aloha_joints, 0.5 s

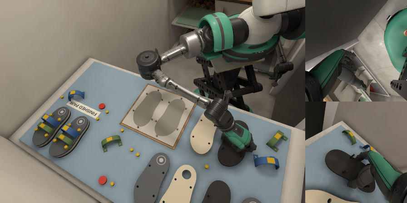R joints 74 84 -60 119 97 -55 -17, 481 -257 869, 1 1 -100, 67 75 1, 78, tips 15 1 125, 24 93 126, 7 95 126, -10 40 61, -21 40 55. L joints -52 15 0 137 -6 -102 59, 12 275 603, -77 -19 -61, -26 -78 57, 96, tips 15 12 123, 21 -106 124, 4 -106 125, -13 -107 122, -28 -104 102. Torso joints 160. Base. Camera 705 -572 1596, -58 5 -81, 23 97 -10
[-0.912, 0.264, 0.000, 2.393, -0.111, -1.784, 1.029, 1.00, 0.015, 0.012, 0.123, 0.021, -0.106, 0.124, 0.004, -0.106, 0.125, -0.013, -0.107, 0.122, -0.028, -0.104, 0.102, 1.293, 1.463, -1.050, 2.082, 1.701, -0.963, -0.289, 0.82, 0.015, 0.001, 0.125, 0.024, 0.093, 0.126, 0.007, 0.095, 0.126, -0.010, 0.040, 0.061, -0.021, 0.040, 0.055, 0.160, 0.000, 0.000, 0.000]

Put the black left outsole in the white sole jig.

[-0.912, 0.264, 0.000, 2.393, -0.111, -1.784, 1.029, 1.00, 0.015, 0.012, 0.123, 0.021, -0.106, 0.124, 0.004, -0.106, 0.125, -0.013, -0.107, 0.122, -0.028, -0.104, 0.102, 1.306, 1.460, -1.036, 2.080, 1.711, -0.987, -0.284, 0.66, 0.016, 0.022, 0.125, 0.023, 0.081, 0.126, 0.006, 0.083, 0.125, -0.010, 0.041, 0.058, -0.021, 0.040, 0.052, 0.160, 0.000, 0.000, 0.000]
